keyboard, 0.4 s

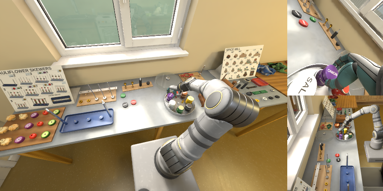R 212 560 494, 0 100 0, -53 0 85, 38, tips 13 13 104, 18 65 105, 3 64 105. Base. Camera 636, 0 75 66, 100 0 0

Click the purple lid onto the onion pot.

> f6 w1 x15
